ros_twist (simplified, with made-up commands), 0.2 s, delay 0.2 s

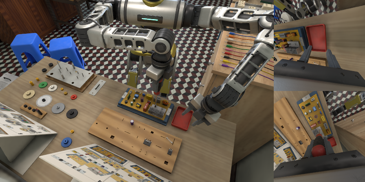R 398 92 172, 0 -1 -100, -91 41 0, 29. L 442 246 51, -7 -33 -94, 52 79 -32, 50. Base. Camera 838 124 673, -61 -17 -77, -24 97 -2

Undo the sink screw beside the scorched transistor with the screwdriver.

right_twist: {linear: {x: 0.001, y: 0.000, z: 0.005}, angular: {x: 0.00, y: 0.00, z: -1.09}}
right_gripper: {position: 0.000}
left_twist: {linear: {x: 0.000, y: 0.000, z: 0.000}, angular: {x: 0.00, y: 0.00, z: 0.00}}
left_gripper: {position: 0.050}
cmd_vel: {linear: {x: 0.000, y: 0.000}, angular: {z: 0.00}}
